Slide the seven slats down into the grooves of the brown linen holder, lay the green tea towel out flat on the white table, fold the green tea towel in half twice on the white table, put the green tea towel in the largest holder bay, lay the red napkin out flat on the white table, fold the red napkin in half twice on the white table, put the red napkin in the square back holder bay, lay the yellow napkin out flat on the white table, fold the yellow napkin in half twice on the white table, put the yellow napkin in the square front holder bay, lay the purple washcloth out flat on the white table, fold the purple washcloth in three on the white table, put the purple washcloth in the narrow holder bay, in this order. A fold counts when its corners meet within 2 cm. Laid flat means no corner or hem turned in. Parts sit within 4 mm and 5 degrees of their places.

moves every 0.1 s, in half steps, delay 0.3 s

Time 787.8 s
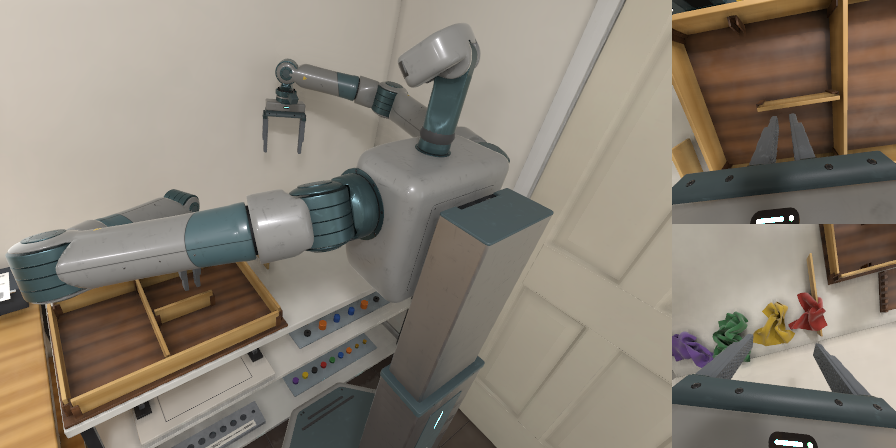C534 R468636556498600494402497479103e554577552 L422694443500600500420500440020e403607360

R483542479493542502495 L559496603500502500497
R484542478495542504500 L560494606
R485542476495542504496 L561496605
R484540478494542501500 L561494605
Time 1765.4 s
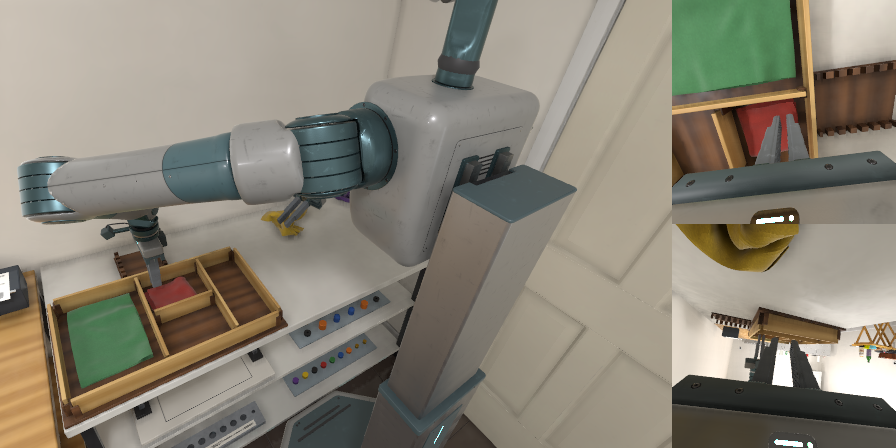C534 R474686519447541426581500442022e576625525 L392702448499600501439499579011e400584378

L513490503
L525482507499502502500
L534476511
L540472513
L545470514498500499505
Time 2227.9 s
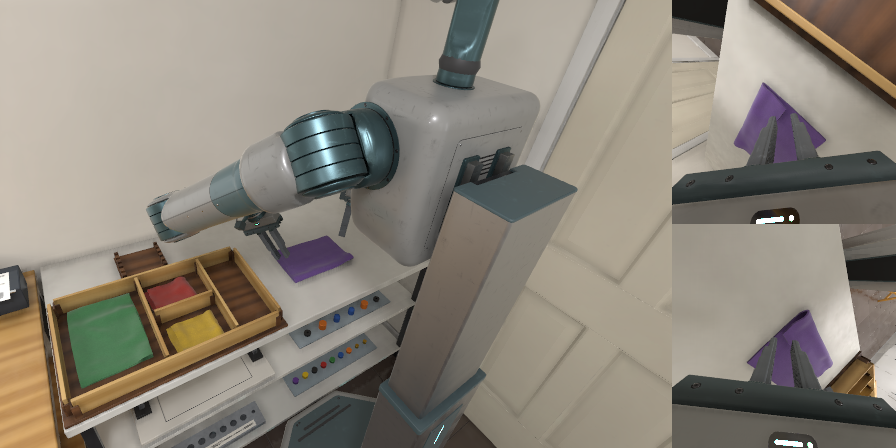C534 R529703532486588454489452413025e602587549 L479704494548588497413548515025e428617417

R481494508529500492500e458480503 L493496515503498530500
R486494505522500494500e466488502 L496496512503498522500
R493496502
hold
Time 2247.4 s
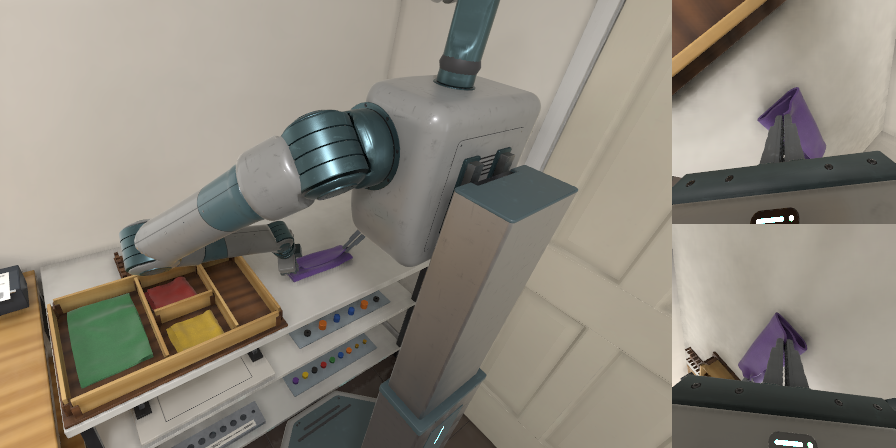C534 R533706517445583495579549463004e634597539 L491708486517584552482451585003e423622394

R504504495514486508500 L503504492509510512500
R503504492514486505500 L503504492509510512500
R502504494514488505500 L505506494510510513500
R503502492514488505500 L504504495510510510500
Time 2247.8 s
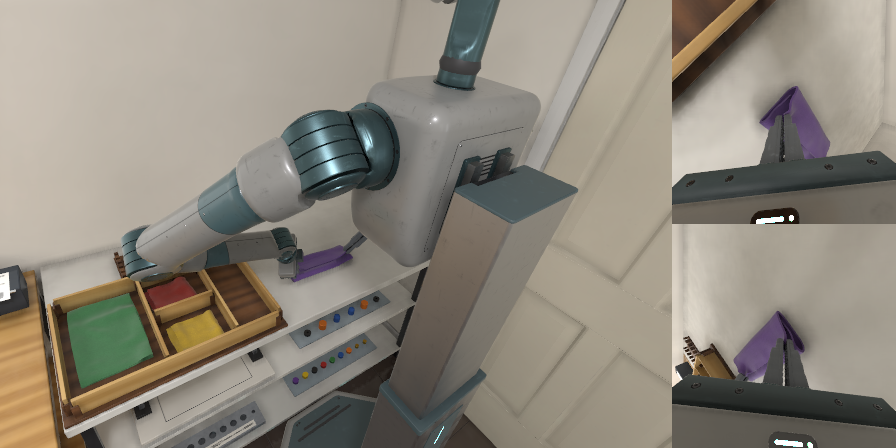C534 R534707517442581497579555473004e637599537 L491709485514582556490445583003e424624392

R504502495511490506500 L504504495508508509500
R502500497506492505500 L501502496505506506500
R501500496503496502500
hold
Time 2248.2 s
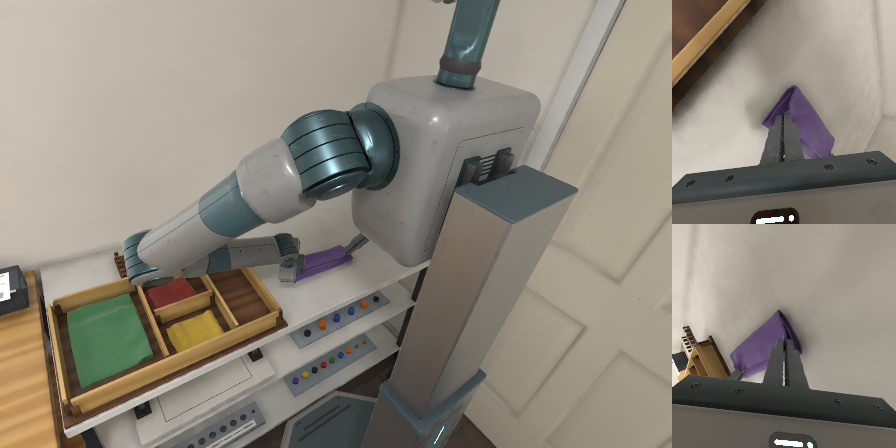C534 R534708516440580499579559484004e639601535 L492710484512580559499441581003e425626390

R500498497
hold
hold
hold
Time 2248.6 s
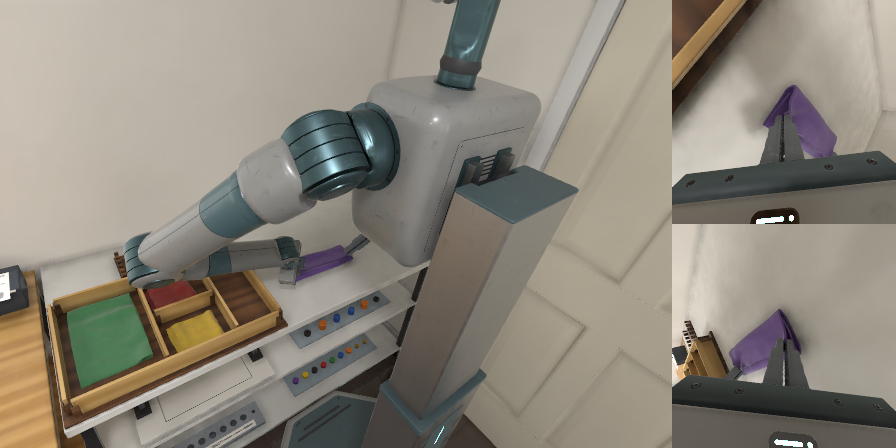C534 R534708515438579499578561488004e640602534 L492710484511579560503439579003e425627390

R502498497 L501496496
L503496492
R502500494 L503496490
R503500492 L504496488503502500500
R504500491500498500500 L504496488
L506496489
R503500492 L506496489
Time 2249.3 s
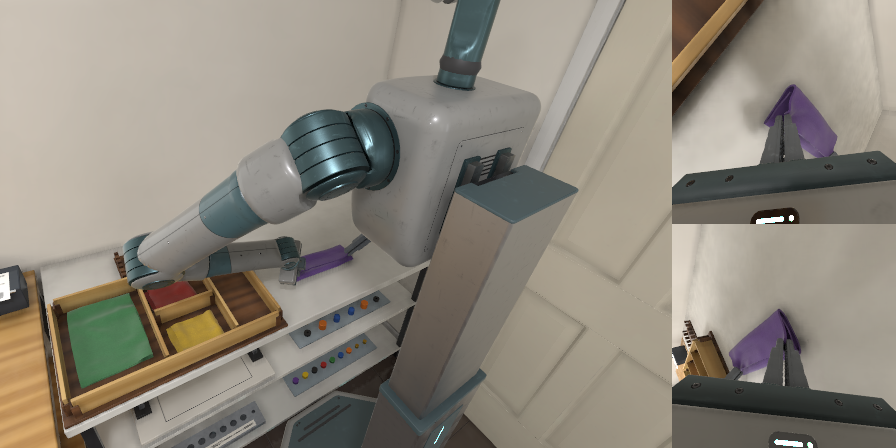C534 R535708515438579499578561488004e640602534 L492710483511579560503439579003e425627389

L504496491
R504500495
hold
L501498496
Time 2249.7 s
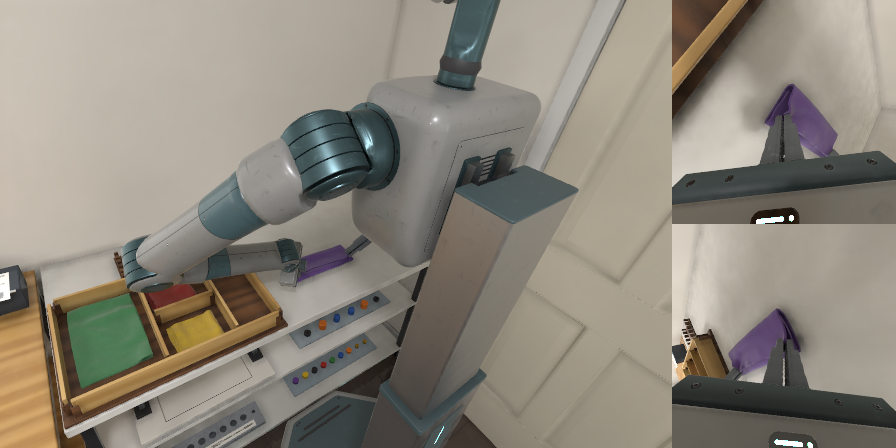C534 R535708514438579498578561489004e640602534 L493710481512578561504438579003e425627388

hold
hold
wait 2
R501498496 L501498496
L502498494
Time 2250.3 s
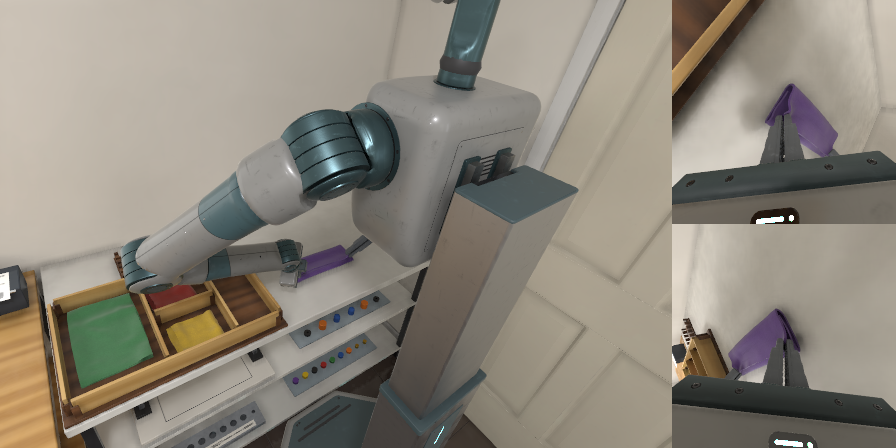C534 R536708514438579498578561489004e641602533 L494709481512578561504438579003e425627387

R502498494 L502498491
R504498495 L503496490
R504496495 L503496490
R504496495 L503496490
R502498494 L502498491
R502498494 L502498491
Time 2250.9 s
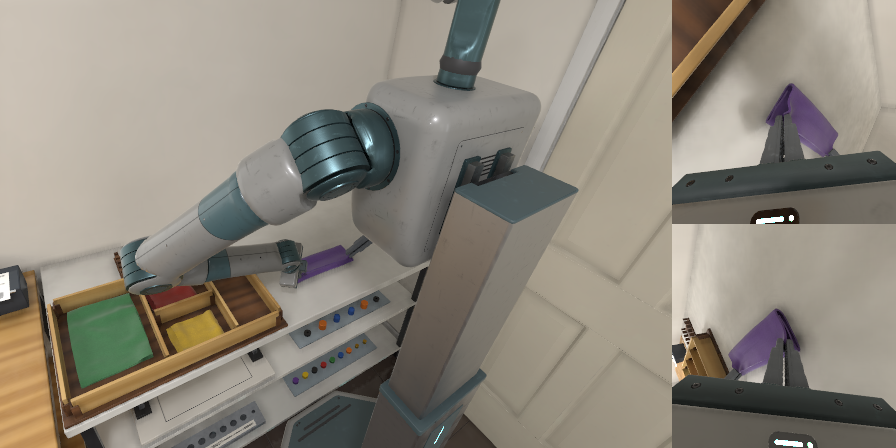C534 R536708513438579498578561489004e641602533 L494709480512578561504438579003e425627386

R501498496498502499500
hold
R501498498500500500500
hold
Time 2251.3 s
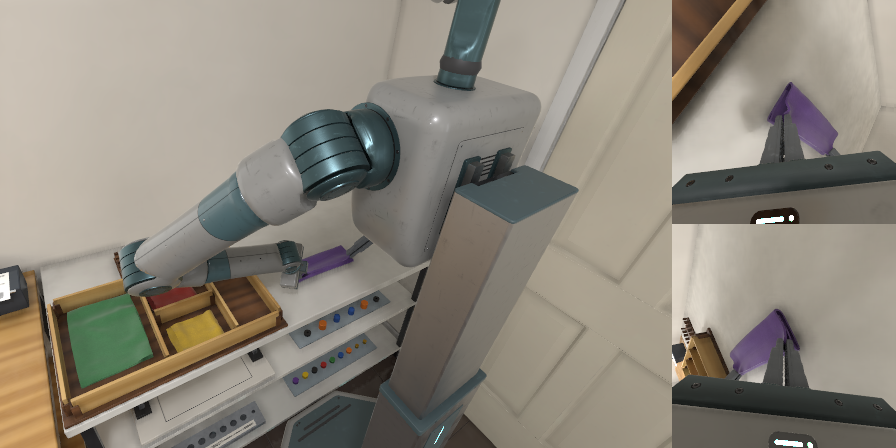C534 R536708513438579498578561489004e641602533 L494709479512578561504438579003e425627385

hold
hold
hold
hold
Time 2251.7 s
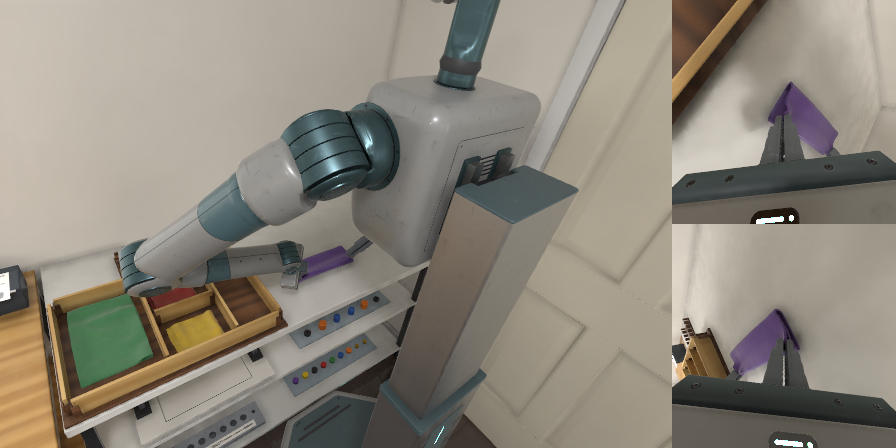C534 R537708513438579498578561488004e641602533 L494709479512578561504438579003e425627385

hold
R500498500
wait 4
R498496499500500500505 L500498500500500500506
R496494499 L499496502
R494494498500500500510 L499494504500500500508
R492494497 L501492506
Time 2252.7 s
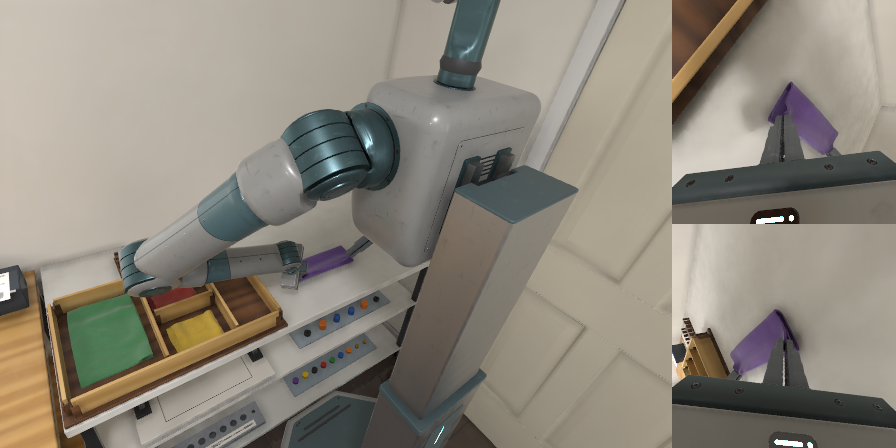C534 R537708513438579498578561488004e642602533 L494709478512578561504438579003e425627385

R492492497500500500505 L501492506500500500505
L500492503
R496492495 L501492498
R503494490 L502492491
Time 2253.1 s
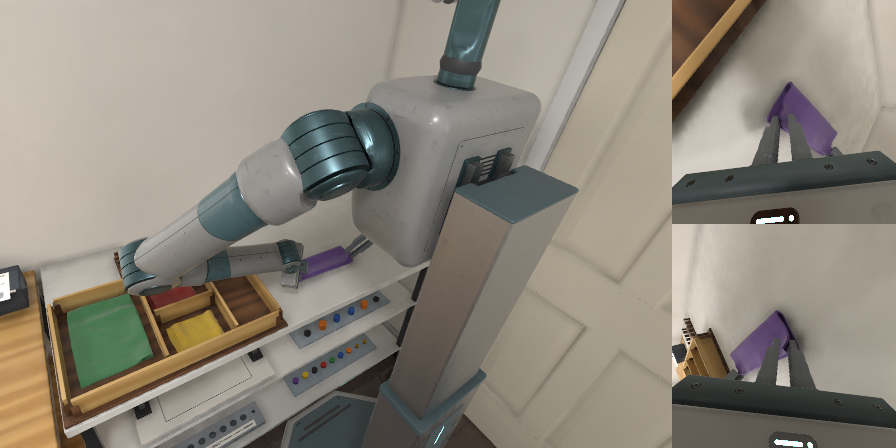C534 R536708513438579498578561488016e641602534 L494708479512578561503438579016e425627386

R508494483 L502492484
R513496480 L503494477
R515496477500500500504 L501494473500500500504
R517496475501502498500 L502494471
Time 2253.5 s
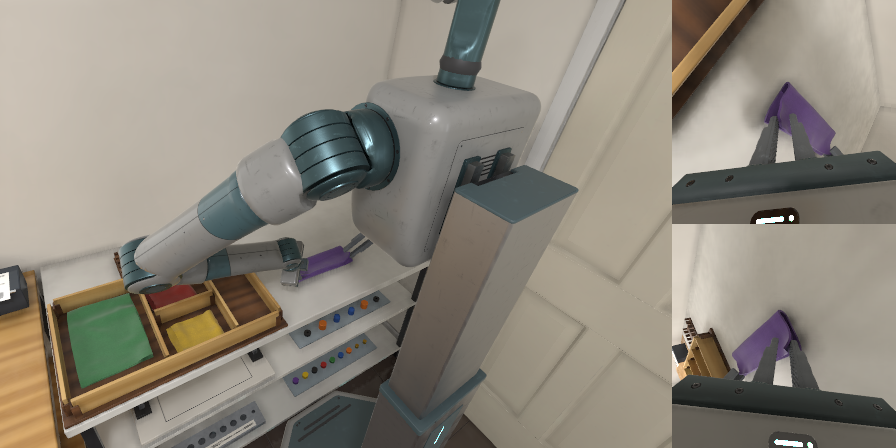C534 R535707513438579498578561488021e641601534 L494707480512578561504438579021e425627386

R517494478502502497497 L502492471
R517492475508506493500 L506492472498498503497
R517488475511508488500 L508490473494494508500
R517486475516514482500e484518498 L515484474489490512500
